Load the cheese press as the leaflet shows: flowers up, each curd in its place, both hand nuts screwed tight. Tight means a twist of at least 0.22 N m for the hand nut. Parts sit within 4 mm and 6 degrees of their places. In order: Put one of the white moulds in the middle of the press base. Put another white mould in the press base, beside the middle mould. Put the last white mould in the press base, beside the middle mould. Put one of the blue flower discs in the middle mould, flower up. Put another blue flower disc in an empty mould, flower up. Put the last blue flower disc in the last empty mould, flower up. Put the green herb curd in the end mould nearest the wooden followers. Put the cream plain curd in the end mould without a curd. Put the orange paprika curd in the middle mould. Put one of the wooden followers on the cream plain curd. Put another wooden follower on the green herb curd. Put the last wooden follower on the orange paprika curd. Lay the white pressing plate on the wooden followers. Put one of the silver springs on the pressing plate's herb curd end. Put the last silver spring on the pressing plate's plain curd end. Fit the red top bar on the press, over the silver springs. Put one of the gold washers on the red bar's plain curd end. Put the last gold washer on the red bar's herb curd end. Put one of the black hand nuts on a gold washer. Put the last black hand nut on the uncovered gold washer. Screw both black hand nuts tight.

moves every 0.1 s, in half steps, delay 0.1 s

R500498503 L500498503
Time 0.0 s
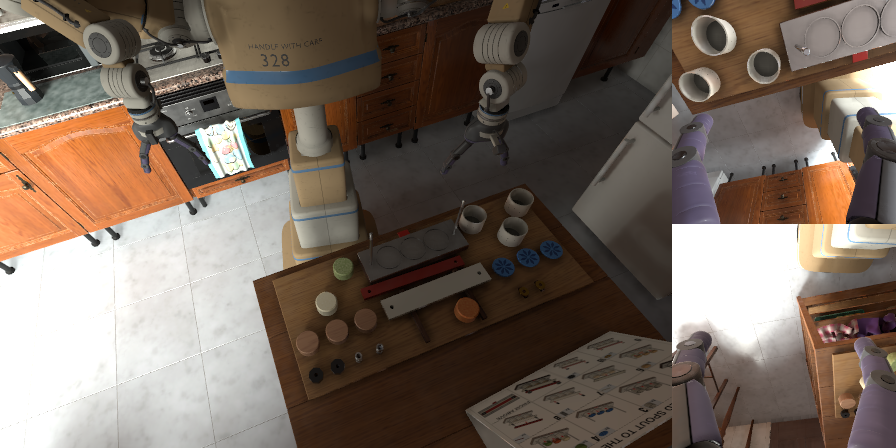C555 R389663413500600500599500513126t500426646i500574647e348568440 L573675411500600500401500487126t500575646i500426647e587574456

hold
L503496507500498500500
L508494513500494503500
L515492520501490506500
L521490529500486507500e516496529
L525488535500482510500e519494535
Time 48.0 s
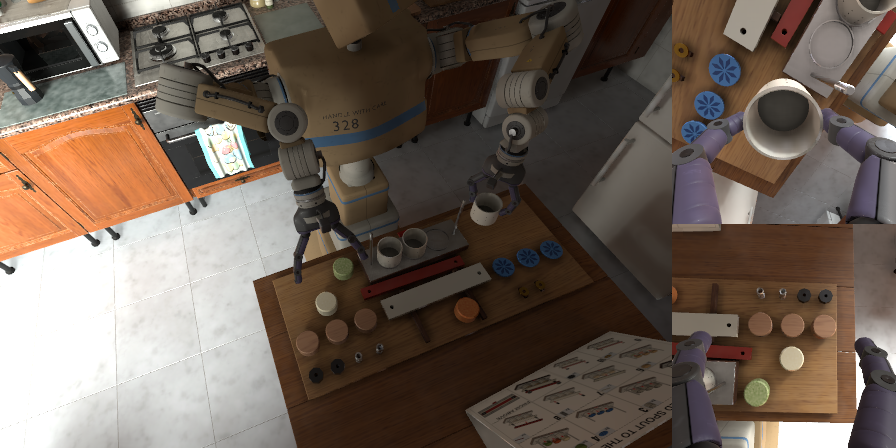C555 R485676345519584449406500465126t500426646i500574647e422602398 L582691391491599490421499562060t500538646i500461646e605612450

L474470432499508499500e407480459
L468492446499508499500e424500463
L462510464497508500500e449516467
L455536489499508501500e479524476
L451552511499508501500
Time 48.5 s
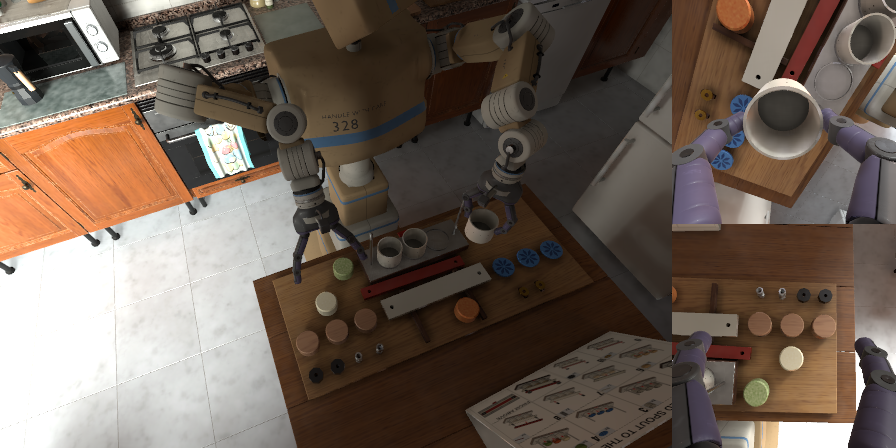C555 R484676345519584450406500465126t500426646i500574647e422602398 L574690378491599491426499567060t500538646i500461646e589611443

L449562533497510500500
L452564548497508500500
L459558553500506500500
L466548549501506501500
L475536541500506503500
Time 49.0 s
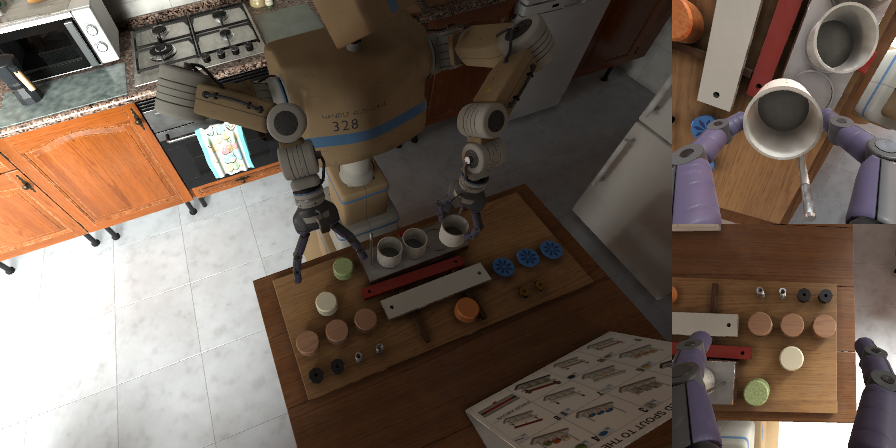C555 R485676345519584449406500465126t500426646i500574647e422602398 L561706387491599491431500572060t500538646i500461646e593616441

L484526533
L490516525500502500500
L493510517
hold
hold
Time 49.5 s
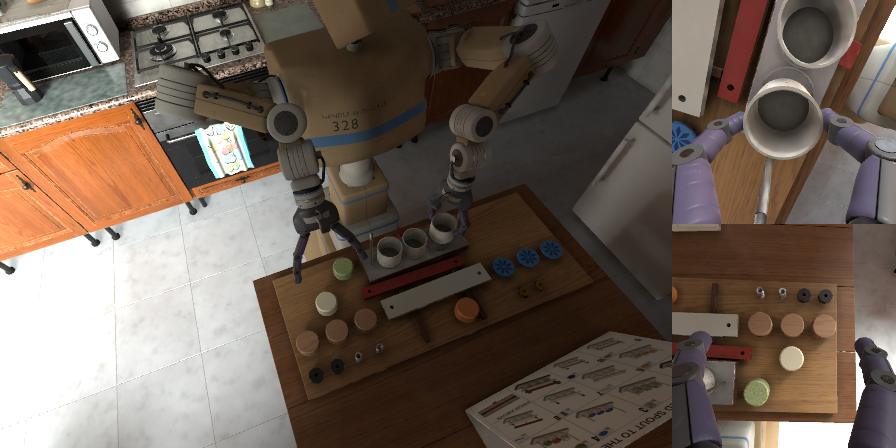C555 R484676345519584450406500465126t500426646i500574647e422602398 L557712393490599491433500574060t500538646i500461646e595618440

hold
hold
hold
L501498504
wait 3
L494502500
L489508499
L489514499
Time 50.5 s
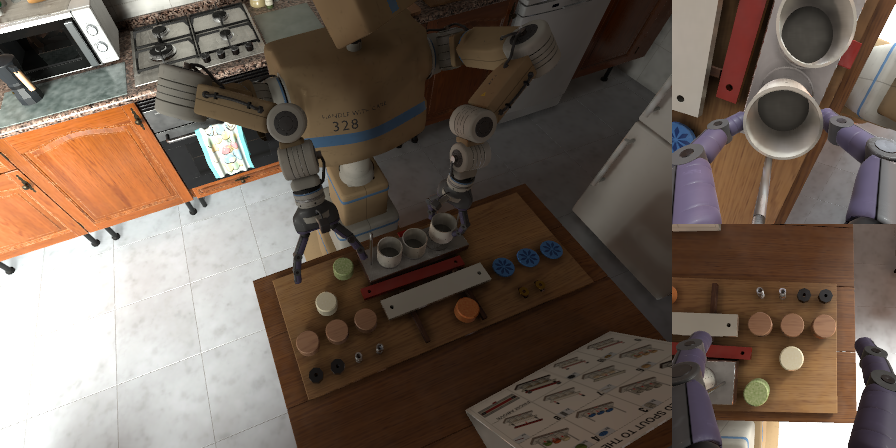C555 R485676345519584449406500465126t500426646i500574647e422602398 L557713393490599491433500574060t500538646i500461646e595619440

L492520500
L496520501
L500514503
L501512504
L501510504
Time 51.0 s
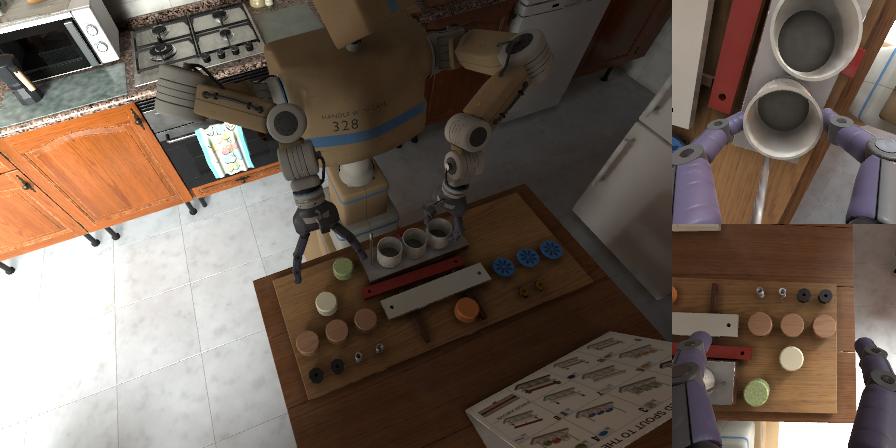C555 R484676345519584450406500465126t500426646i500574647e422602398 L555718392490599491433500574060t500538646i500461646e593622438

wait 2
Lt500488498i500517497
Lt500496500i500506500
Lt500501500i500499500
Lt500503500i500497500
Lt500505500i500495500
Lt500511500i500490500
Lt500509500i500493500
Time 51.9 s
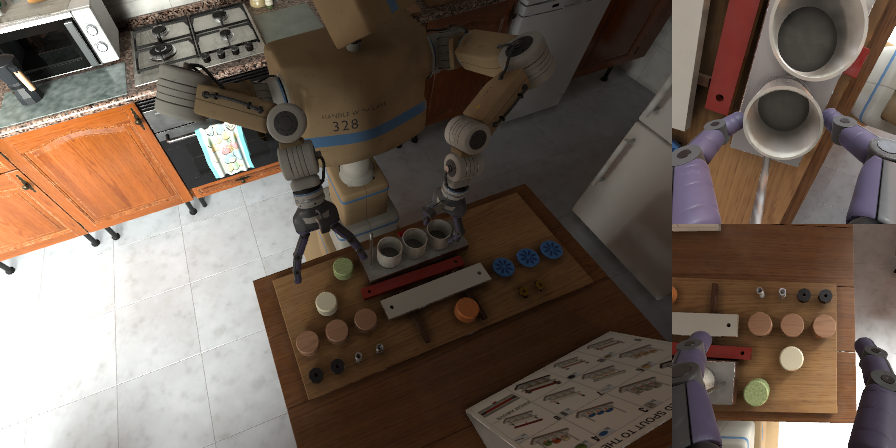C555 R485676345519584450406500465126t500426646i500574647e422602398 L555719393490599491433500574072t500544646i500455647e594623437

Lt500505500
hold
L500490503
L500480503
L501468501
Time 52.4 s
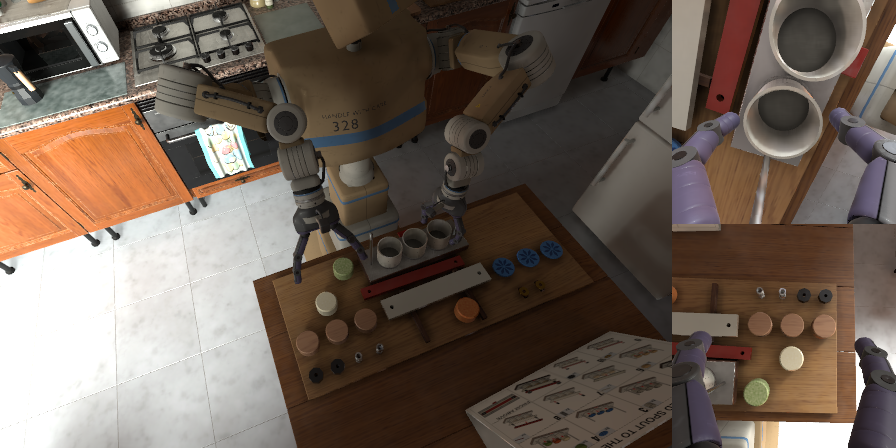C555 R485676345519584449406500465126t500426646i500574647e422602398 L555718393490599491433500574082t500549646i500451647e594623437

L503462503
L509464498501496501500
L517468492501490501500
L532468485499482501500
L546466480497476503500t500499500i500501500
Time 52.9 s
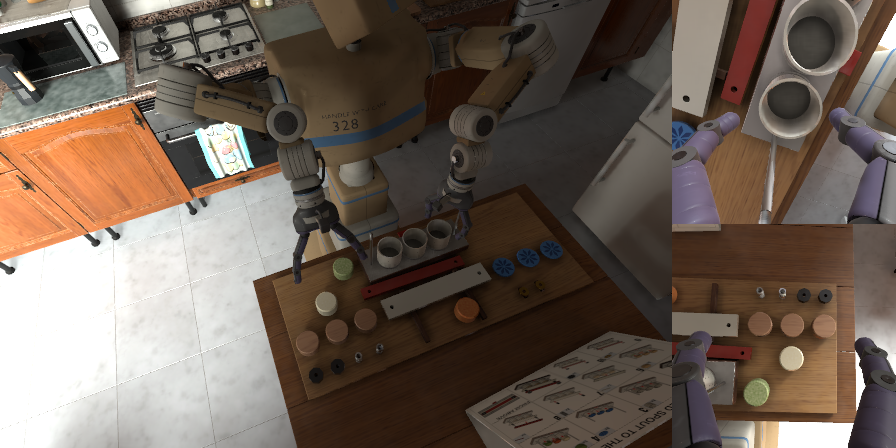C555 R484676345519584450406500465126t500426646i500574647e422602398 L559709390490599490427499569082t500549646i500451647e595618441

L555470478496470504500
L558476478494466503500t500498500
L556482482494464503500t500495500i500506500
L550486484494464503500t500501500i500501500
L546490488496464501500t500497500i500506500
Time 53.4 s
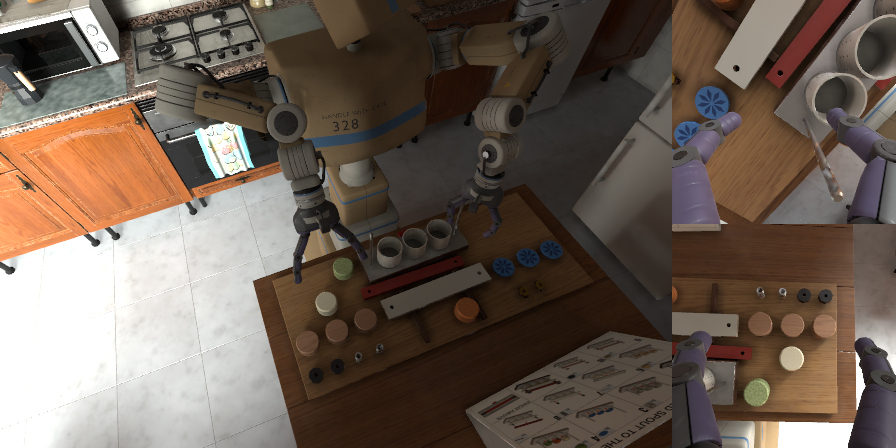C555 R485676345519584449406500465126t500426646i500574647e422602398 L572704385490598484412499547075t500546646i500454647e601617444

L544494490494464500500t500501500i500499500
L544498490493464501500
L540500491493466501500t500500499i500499500
L540500494494464500500t500499500
L539502495494464500500t500499500i500501500
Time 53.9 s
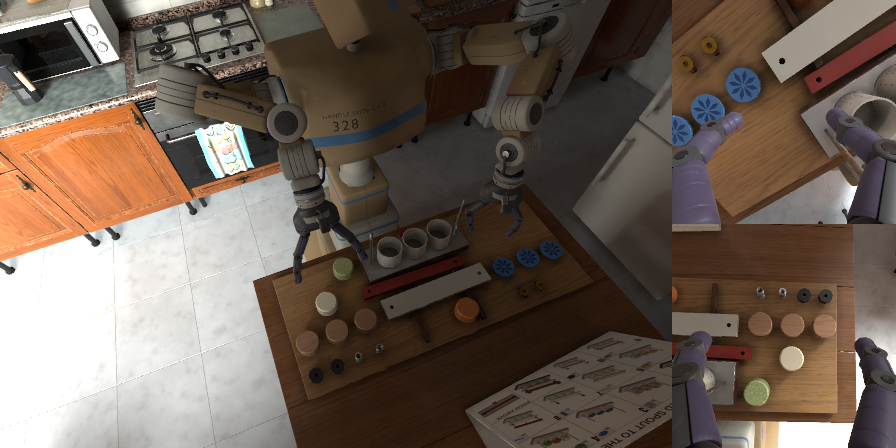C555 R485676345519584449406500465126t500426646i500574647e422602398 L584703381496597476401499516075t500546646i500455647e607618447

L537504496494464500500
L534506496493464498500t500499500i500502500
L534506496493464498500i500501500
L534508496493464498500i500501500
L536510498495464497500t500499500
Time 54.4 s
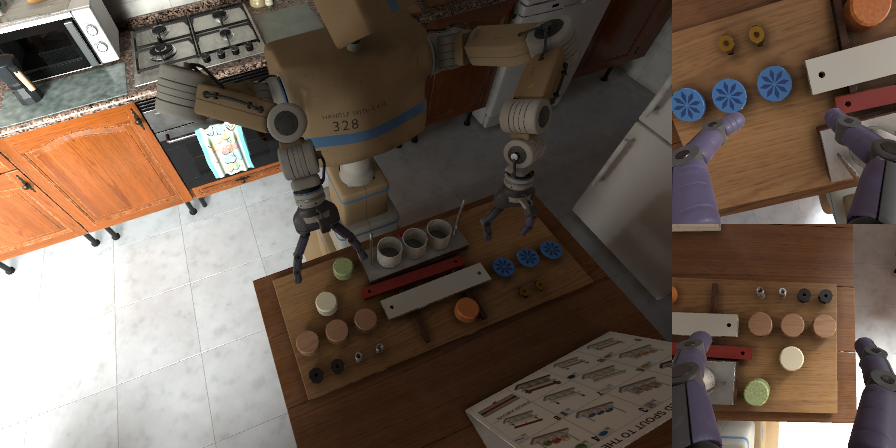C555 R485676345519584449406500465126t500426646i500574647e422602398 L595705379506595471402500479073t500545646i500456647e610621448

L534510499495464497500
L531512499495464497500
L533514500495464497500
L533516500495464497500
L533516500493466495500
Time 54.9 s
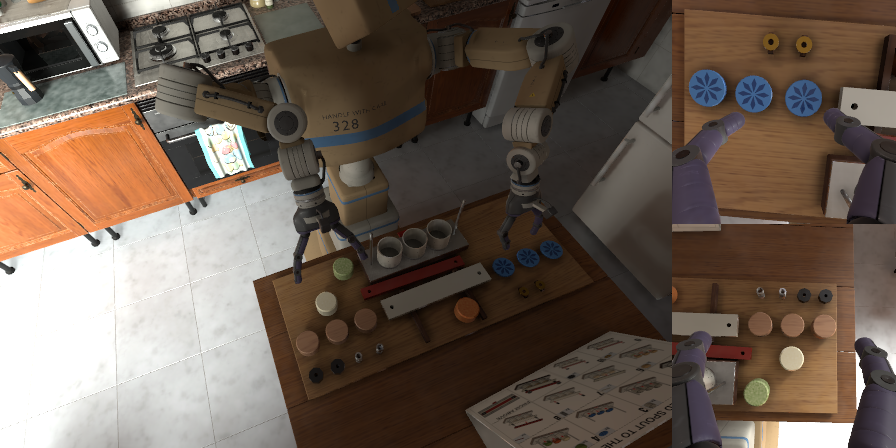C555 R485676345519584449406500465126t500426646i500574647e422602398 L604710378518594471415500448072t500544646i500456647e610625446

L533518500493466495500
L531520502496468496500
L528520504497472497500
L527520503497476497500
L521518503497480497500
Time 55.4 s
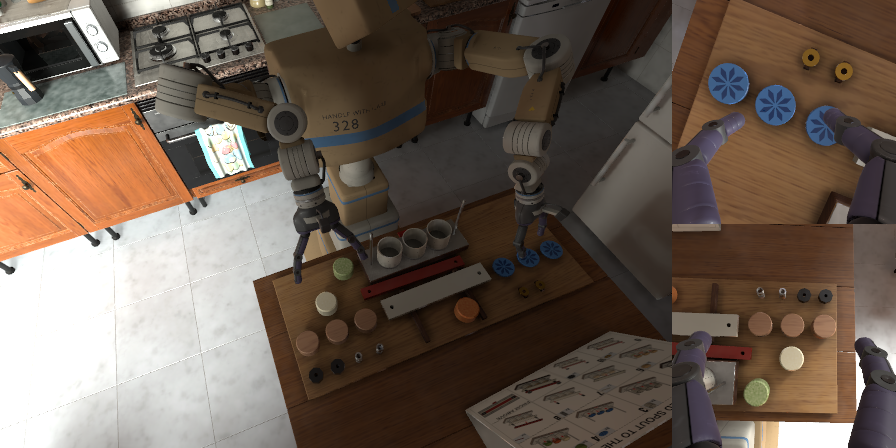C555 R485676345519584449406500465126t500426646i500574647e422602398 L612715378528592473431500428072t500544646i500456647e610629444

L517516504497484497500
L511510503497490497500
L504508504499494499500
L501502504
hold
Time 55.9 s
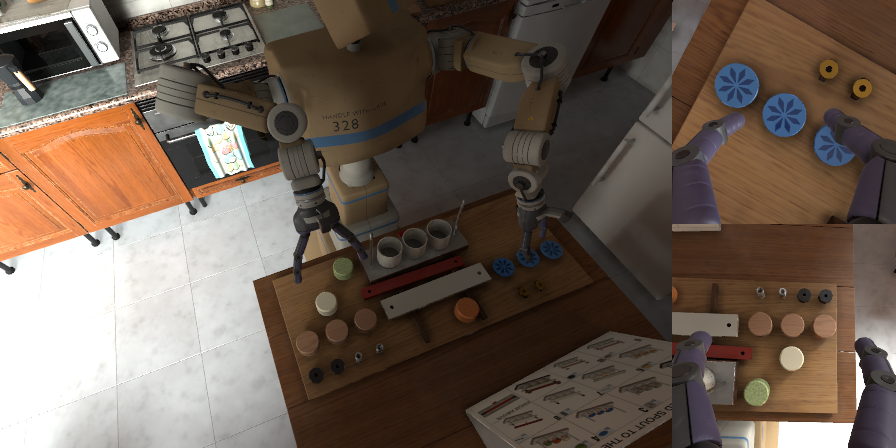C555 R485676345519584449406500465126t500426646i500574647e422602398 L616719378532591475439500421072t500544646i500456647e609632442

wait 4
L497498503
hold
hold
hold
L500504503
L500514503
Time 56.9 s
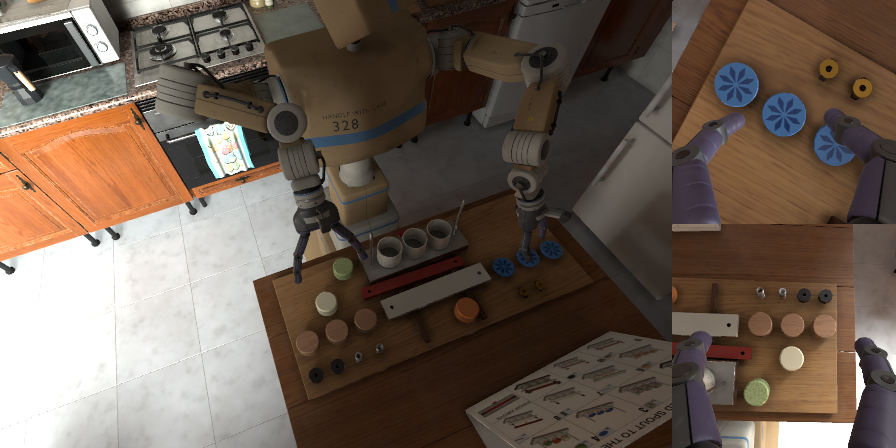C555 R485676345519584449406500465126t500426646i500574647e422602398 L615719378532591475439500421072t500544646i500456647e609632442

L500528503
L500540503
L498542504
L498538504e502538493
L500530503e500532494
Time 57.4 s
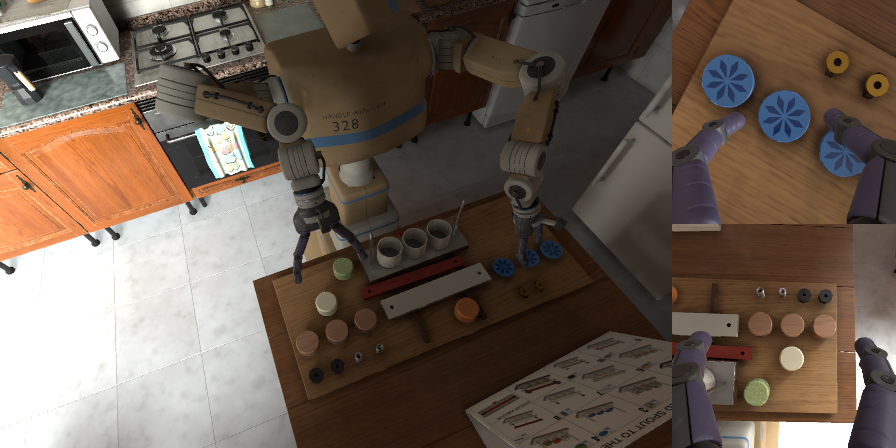C555 R485676345519584449406500465126t500426646i500574647e422602398 L615728378532591475439500421072t500544646i500456647e609640440

L500520503
L498512504
L500508503
L500504503
hold
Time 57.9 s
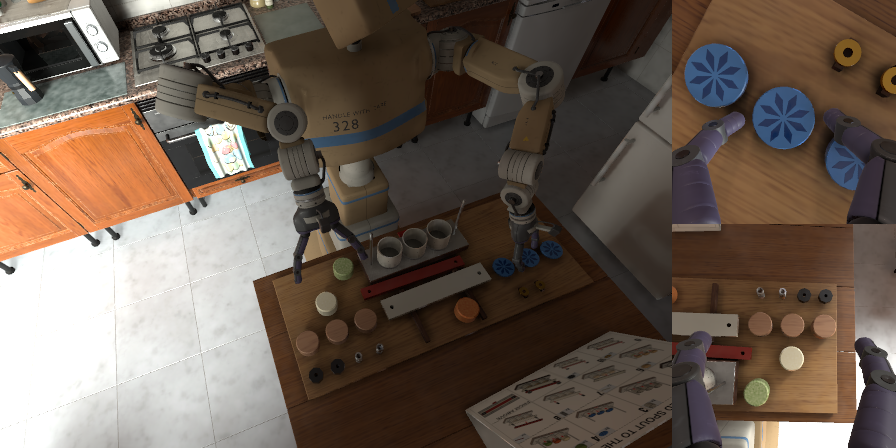C555 R485676345519584449406500465126t500426646i500574647e422602398 L615733378532591475439500421072t500544646i500456647e609643440

hold
Lt500494500i500506500
Lt500488500i500512500
Lt500488500i500512500
Lt500497500i500503500
Lt500497499i500506499
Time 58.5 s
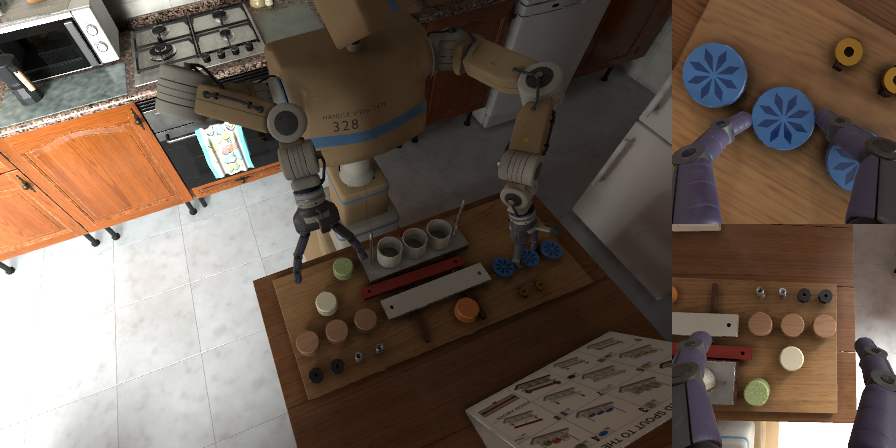C555 R485676345519584449406500465126t500426646i500574647e422602398 L615733378532591475439500421054t500535646i500464647e609643440

Lt500493498i500513497
Lt500489498i500517496
Li500516497
Lt500488498i500517497
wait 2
L500488503
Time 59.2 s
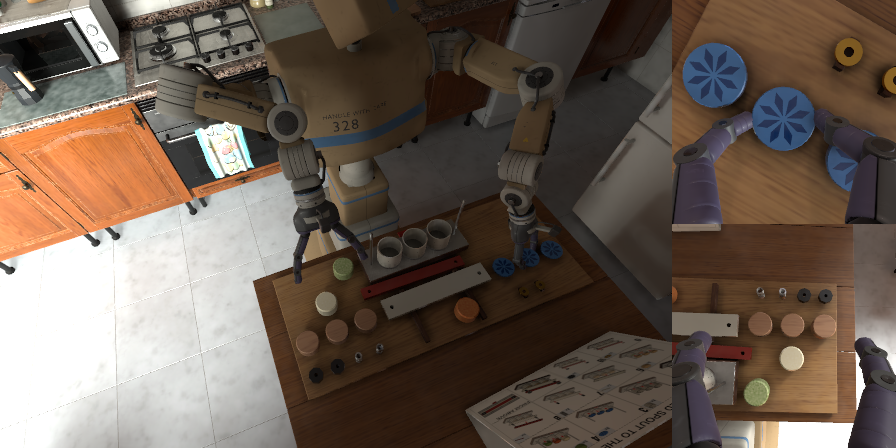C555 R485676345519584449406500465126t500426646i500574647e422602398 L615733378532591475439500421051t500534646i500466646e609643440

L497478503
L492470500500504500500
L483464496500510500500
L468456491500518500500
L450450489500524500500
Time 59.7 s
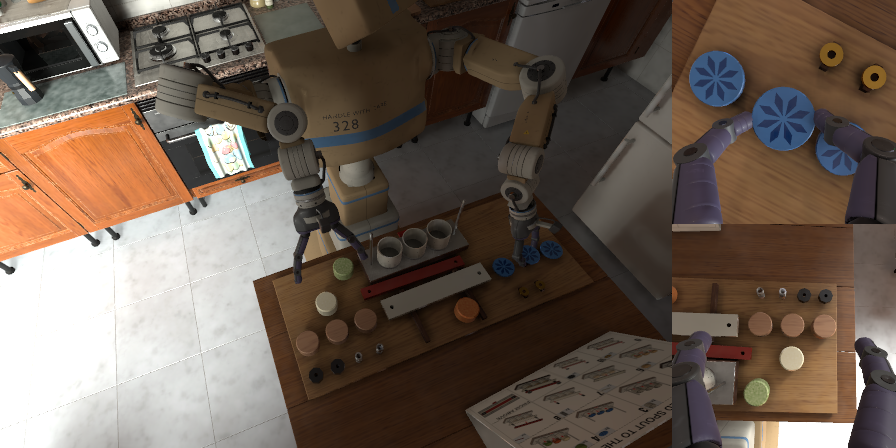C555 R485676345519584449406500465126t500426646i500574647e422602398 L613727377531591474435500424051t500534646i500466646e609639440

L438450491500532500500
L434454495500536500500
L434460498500536500500
L433466500501536501500
L433470503501536501500
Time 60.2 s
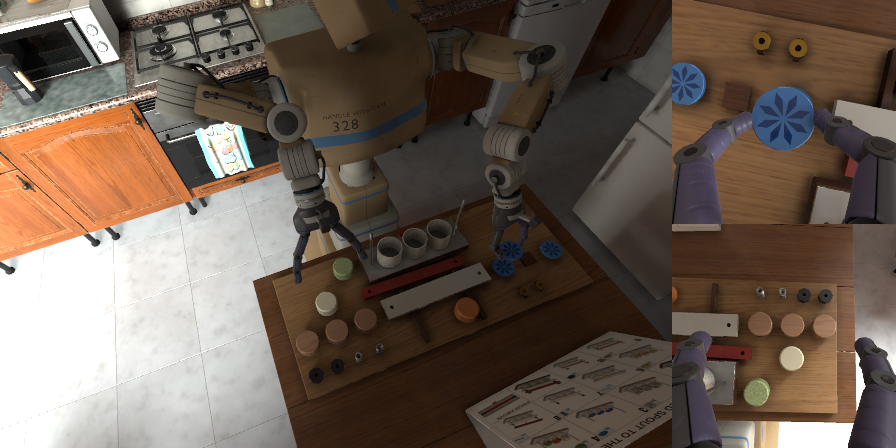C555 R485676345519584449406500465126t500426646i500574647e422602398 L594715375521591465414500450051t500534646i500466646e606630441

L436474506500536500500
L434478510500538500500
L433482512501536501500
L430482514501536501500
L428484516500536500500
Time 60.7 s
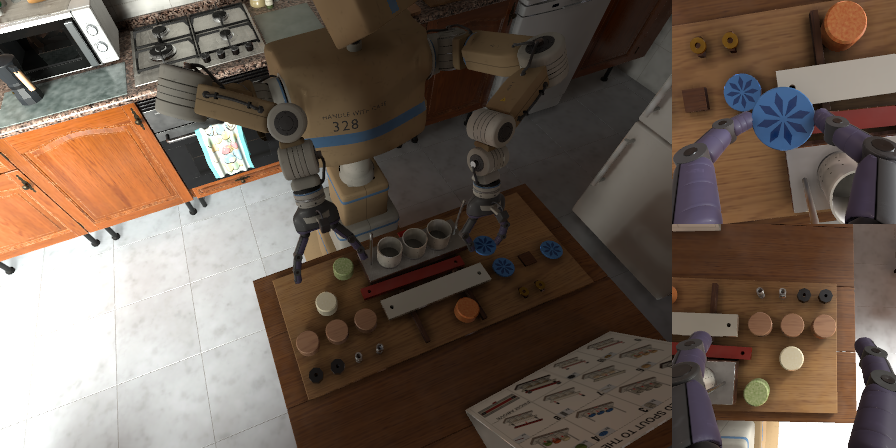C555 R485676345519584449406500465126t500426646i500574647e422602398 L578710376509592461403500478051t500534646i500466646e605626442

L425488518499536501500
L421490522501538501500
L418492525501536501500e475490490
L418496528500532500500
L423498528500526500500
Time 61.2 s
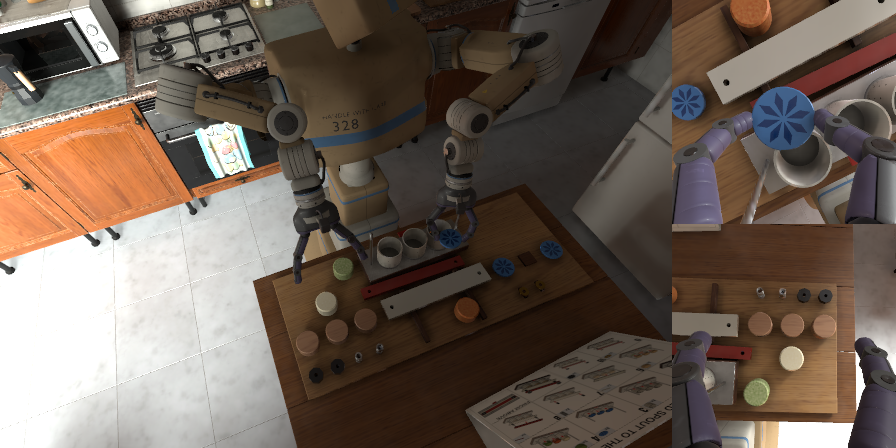C555 R485676345519584449406500465126t500426646i500574647e422602398 L557708381496591460401500511051t500534646i500466646e600623440

L435500526501520501500
L449502524500514503500
L462504521499510501500
L474502516500508500500
L484500509
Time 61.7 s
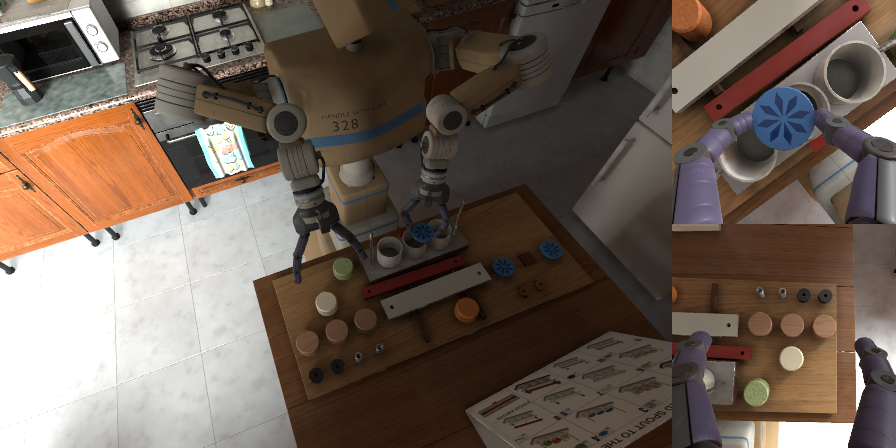C555 R484676345519584450406500465126t500426646i500574647e422602398 L542709387490591461403500526051t500534646i500466646e593623437

hold
L498498504
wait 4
L503498503
hold
L503498503
hold
hold
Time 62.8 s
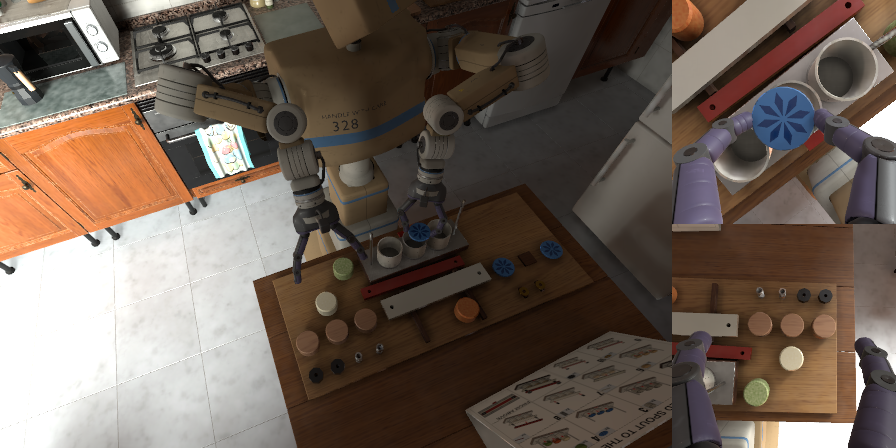C555 R484676345519584449406500465126t500426646i500574647e422602398 L541710387489592461404500527051t500534646i500466646e592623437

L496500501
L489504499
L489512499
L493516501499500501500
L497514503
L500510503
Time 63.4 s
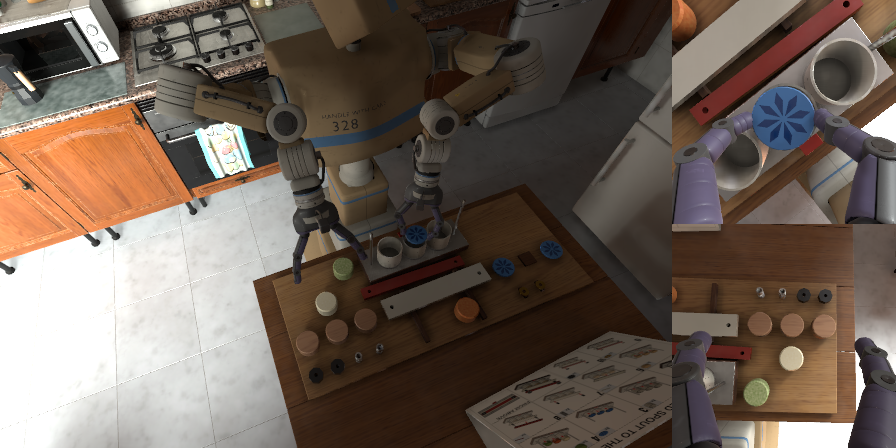C555 R484676345519584450406500465126t500426646i500574647e422602398 L538713387489591461404500526051t500534646i500466646e590625435

hold
Lt500491499i500513498
Lt500497500i500504500
Lt500501500i500499500
Lt500503500i500497500
Lt500505500i500495500
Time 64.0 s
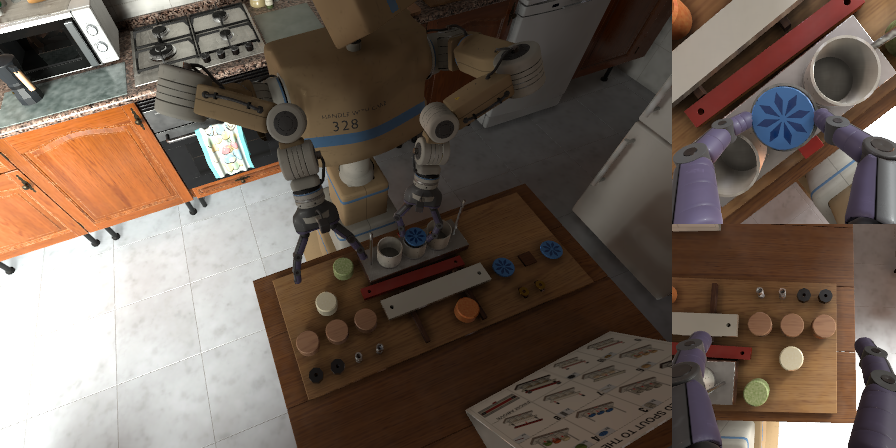C555 R484676345519584449406500465126t500426646i500574647e422602398 L538714387489591461404500527054t500535646i500464647e590626435

Lt500510500i500491500
Lt500507500i500493500
Li500496500
hold
L500498503
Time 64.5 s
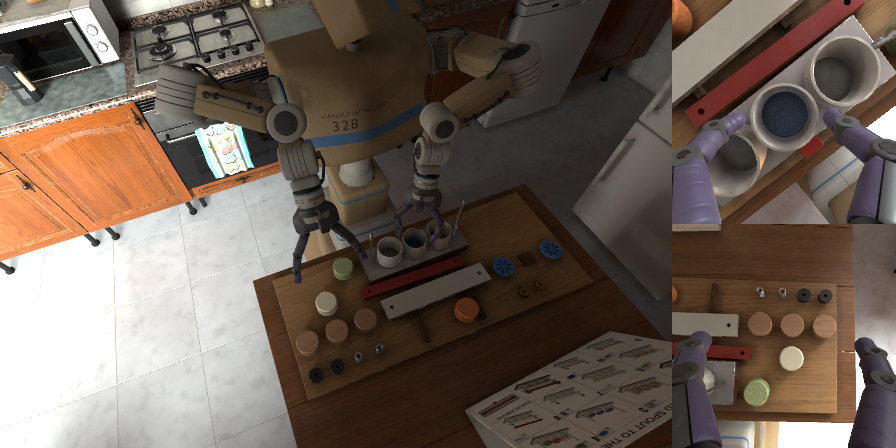C555 R484676345519584449406500465126t500426646i500574647e422602398 L538714387489591461404500527071t500544646i500456647e590626435

hold
hold
hold
L501488504
L504476502
L517466498
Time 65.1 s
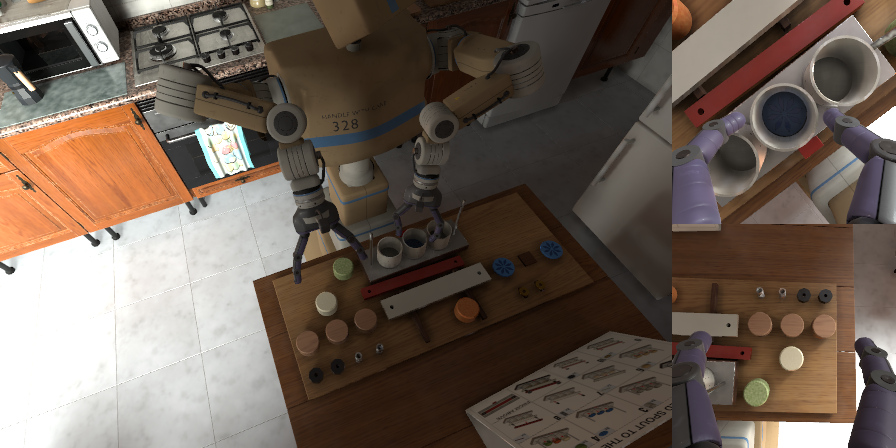C555 R484676345519584450406500465126t500426646i500574647e422602398 L538713387489591461404500527071t500544646i500456647e590626435

L534462493500498500500
L562466485497494500500
L586476477496494501500
L602490476496492501500
L606502475496492501500
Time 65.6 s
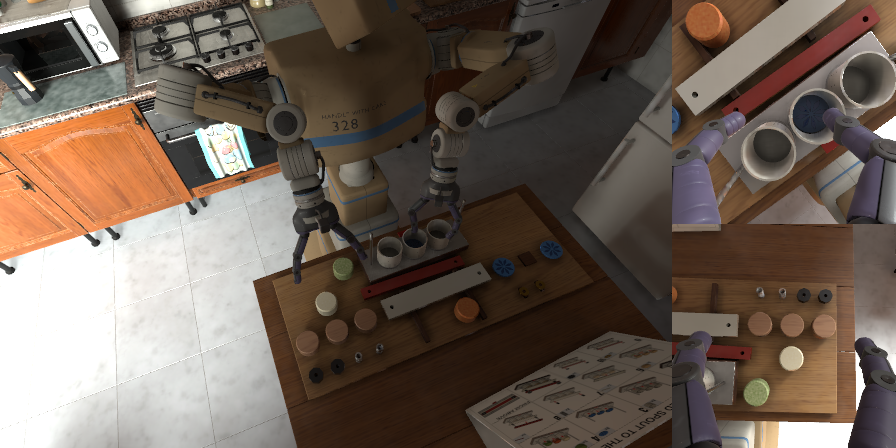C555 R484676345519584449406500465126t500426646i500574647e422602398 L553705382490590459403500523071t500544646i500456647e603623442

L609512475497492500500
L603520477497492500500e548520527
L600526480494492500500
L596528481494492500500
L584528484497494500500
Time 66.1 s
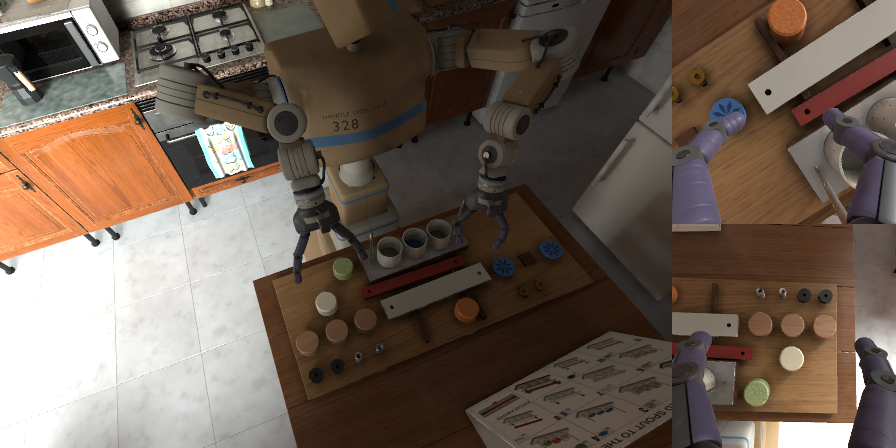C555 R485676345519584449406500465126t500426646i500574647e422602398 L578710376492589456401500517071t500544646i500456647e614627448

L572528487497496500500
L556524490
L540520494497498500500
L524514497
L513508499
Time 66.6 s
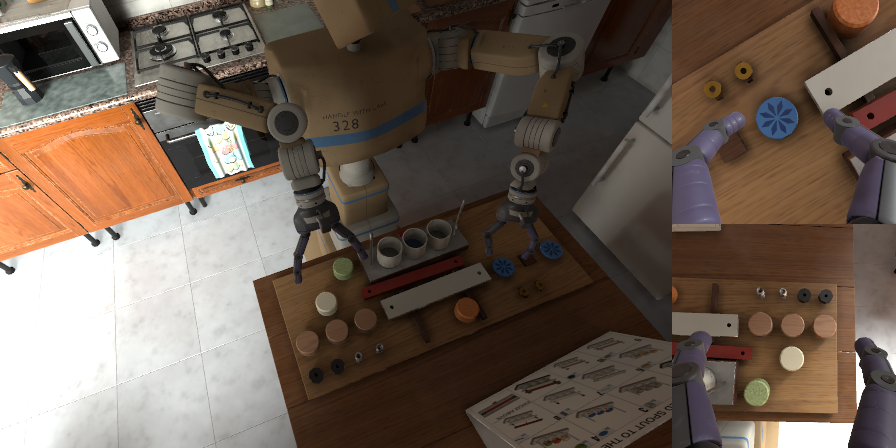C555 R485676345519584449406500465126t500426646i500574647e422602398 L596717372493588454401500514071t500544646i500456647e621634452

L506504500
hold
hold
L498496504
L498498504
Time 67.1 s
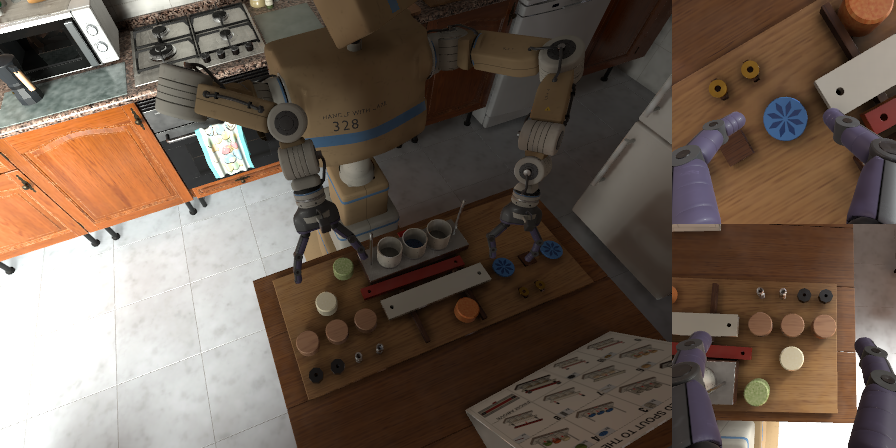C555 R485676345519584449406500465126t500426646i500574647e422602398 L598719372494588453401500513071t500544646i500456647e621635452

L500504503
L500514503
L497528503
L497540503500498500500
L499542501
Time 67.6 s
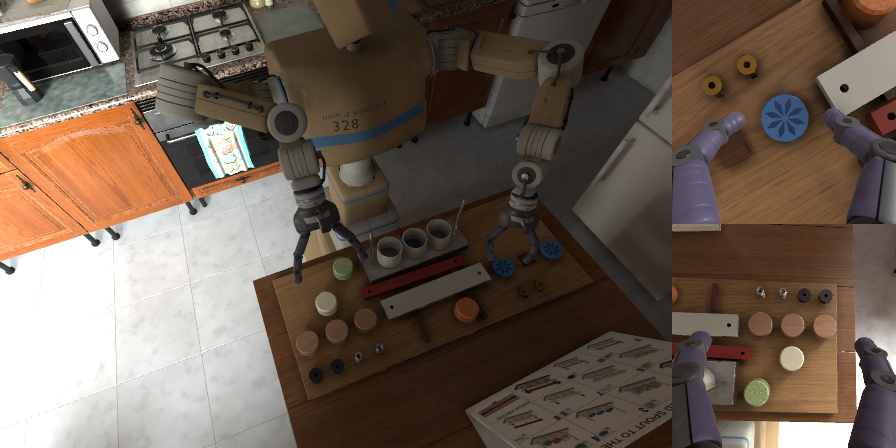C555 R485676345519584449406500465126t500426646i500574647e422602398 L598724372494588454401500513071t500544646i500456647e621637451

L500538503
L499528501
L498518504
L497512503
L500508503
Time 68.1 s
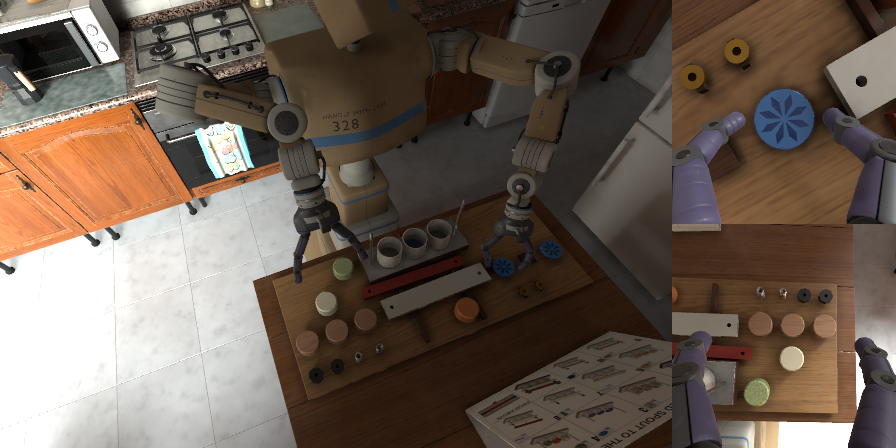C555 R485676345519584449406500465126t500426646i500574647e422602398 L598733372494588454401500513071t500544646i500456647e621643450

L500504503
hold
hold
Lt500494500i500506500
Lt500488500i500512500
Lt500488500i500512500
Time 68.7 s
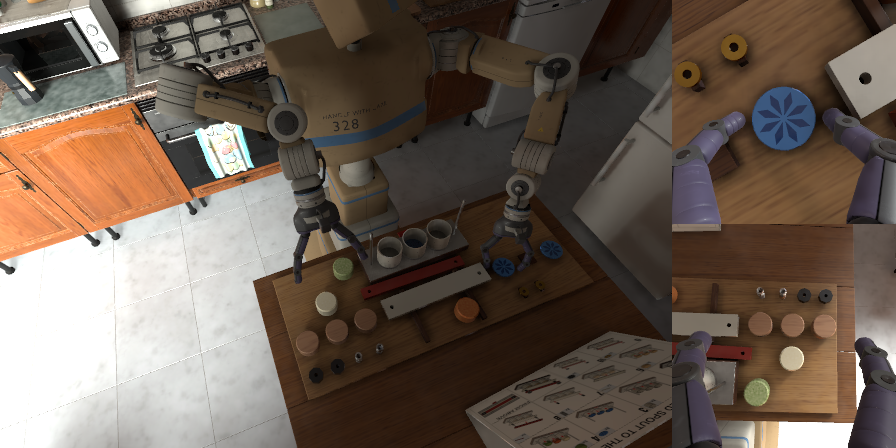C555 R485676345519584449406500465126t500426646i500574647e422602398 L598734372494588453401500513069t500543646i500457647e621644450

Lt500497500i500503500
Lt500497499i500506499
Lt500493498i500513497
Lt500489497i500517496
Lt500489498
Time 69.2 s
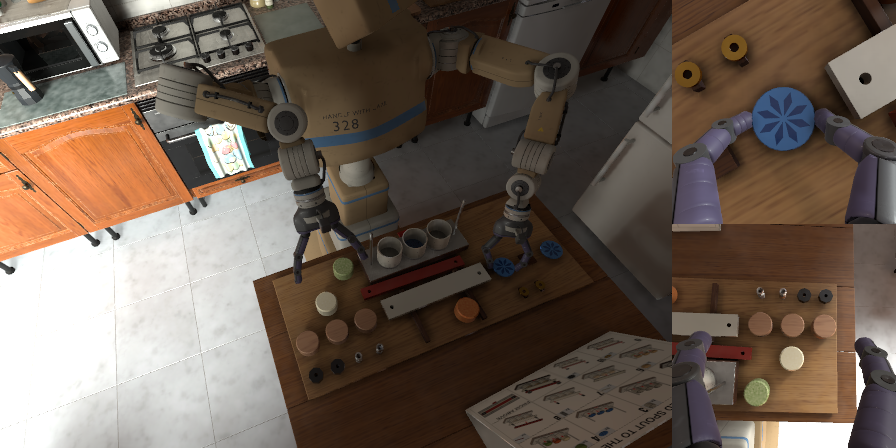C555 R485676345519584449406500465126t500426646i500574647e422602398 L598733372494588453401500513052t500534646i500466646e621644450

L499496501t500488498i500517497
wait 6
L497496503
hold
hold
hold
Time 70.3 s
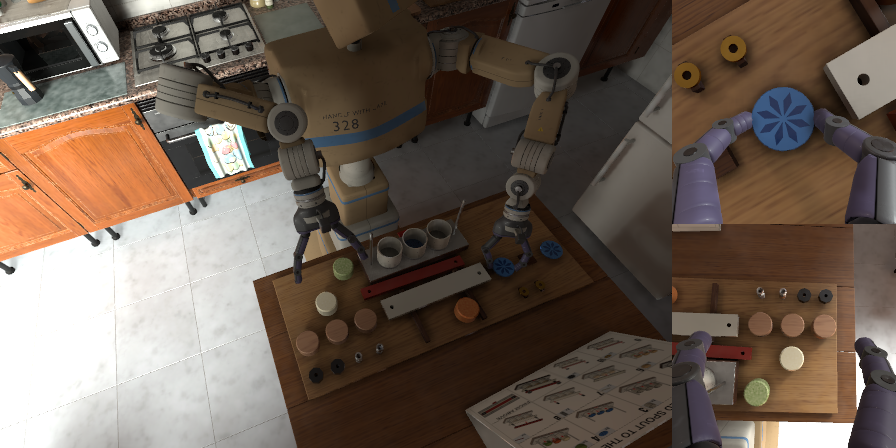C555 R485676345519584449406500465126t500426646i500574647e422602398 L598733372494588453401500513051t500534646i500466646e621644449

L500488503
L499478501
L493468501500502500500
L484458501500504500500
L465448499500506500500
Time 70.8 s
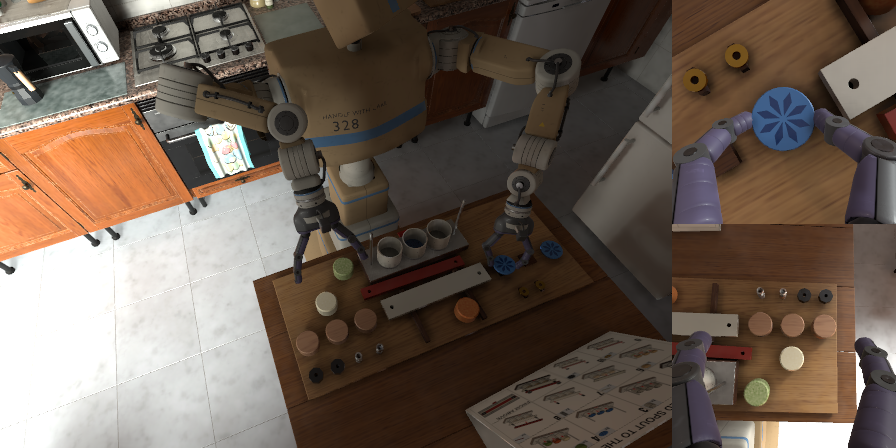C555 R485676345519584449406500465126t500426646i500574647e422602398 L596727372493588453401500514051t500534646i500466646e621640450

L443444500500508500500
L424444499501514499500
L411444499500518500500
L404450503500520500500
L401456506500522500500
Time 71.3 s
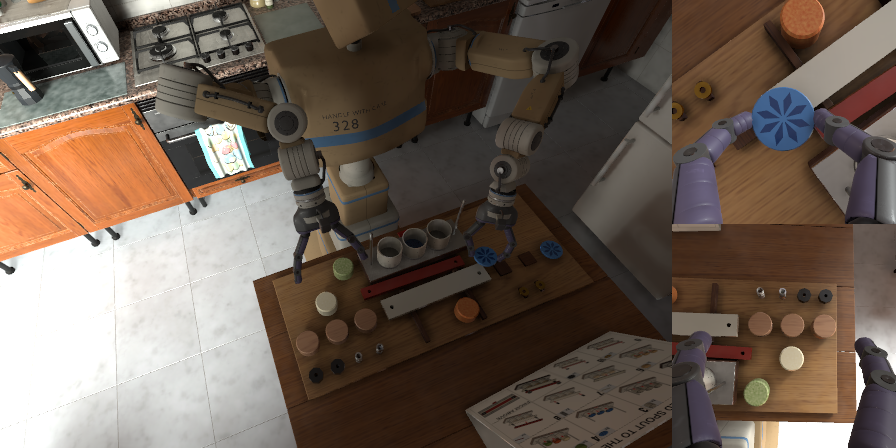C555 R485676345519584449406500465126t500426646i500574647e422602398 L579715371488588454403500525051t500534646i500466646e615633447

L398462508500524500500e452474473
L396468513501526501500e450476475
L396474515501526501500
L396480518500526500500
L397486523500526500500
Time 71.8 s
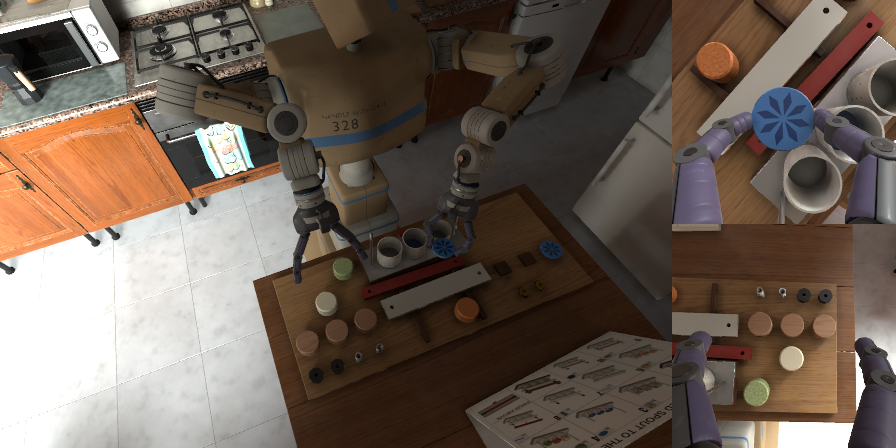C555 R485676345519584449406500465126t500426646i500574647e422602398 L551707374478588459411500546051t500534646i500466646e604626441

L404492524500524500500
L415500525499520501500
L428504524499516501500
L446508521501510501500
L461510519501508501500
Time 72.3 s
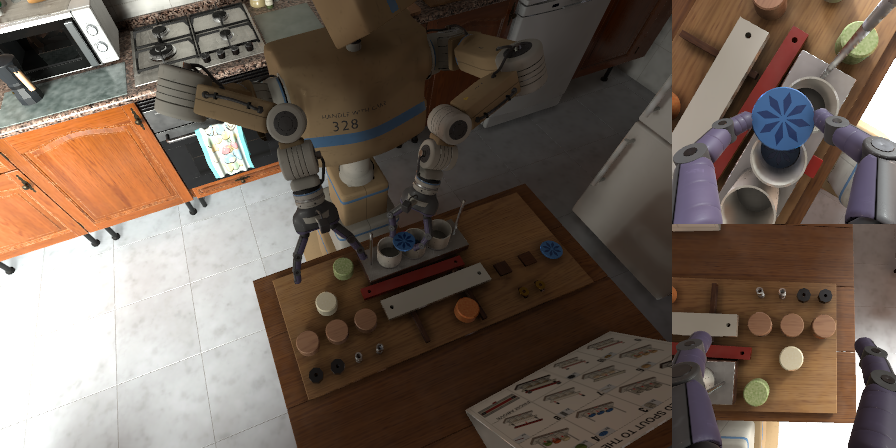C555 R484676345519584449406500465126t500426646i500574647e422602398 L528707379471588463421500561051t500534646i500466646e591625435

L477510513
L488506508499502501500
L495504507
hold
hold
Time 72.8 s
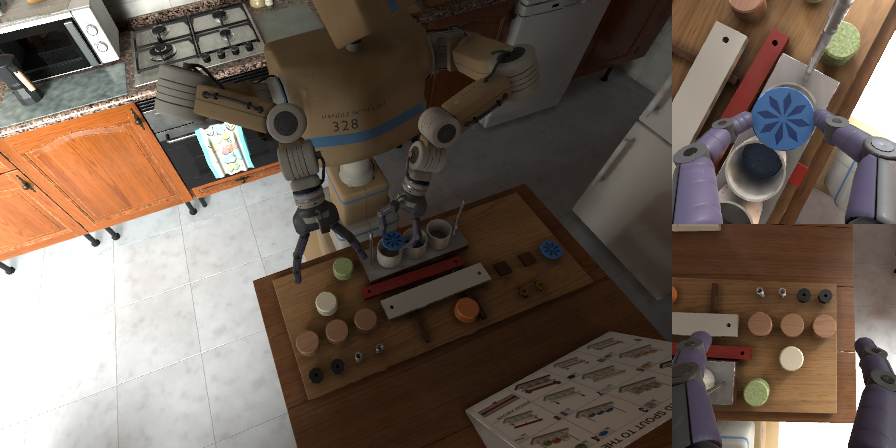C555 R484676345519584450406500465126t500426646i500574647e422602398 L523709381470588464423500563051t500534646i500466646e588627434

hold
hold
hold
L503496503
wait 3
L496502501
L492506500
L492512500
L494516500
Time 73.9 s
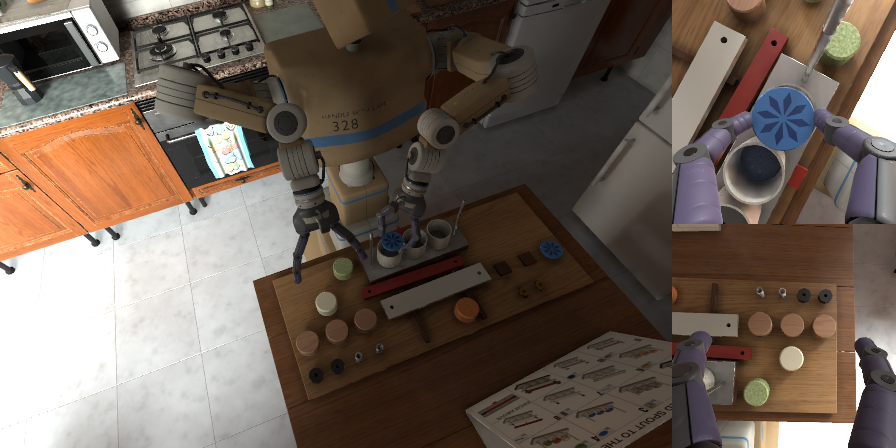C555 R484676345519584449406500465126t500426646i500574647e422602398 L522710381470588464423500563051t500534646i500466646e586628433

L497514503
L500510503
hold
Lt500491499i500513498
L501498504t500497500i500505500
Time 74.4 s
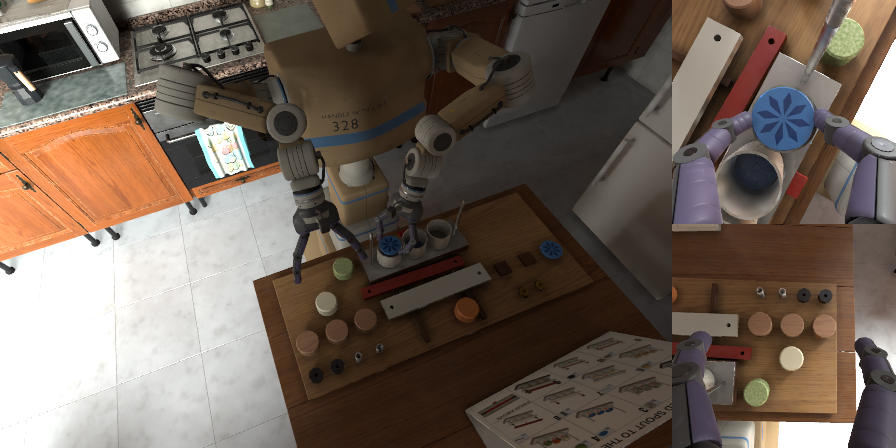C555 R484676345519584450406500465126t500426646i500574647e422602398 L521714380470588464423500563051t500534646i500466646e586630432

Lt500501500i500499500
Lt500503500i500497500
Lt500505500i500495500
Lt500510500i500491500
Lt500508500i500494500
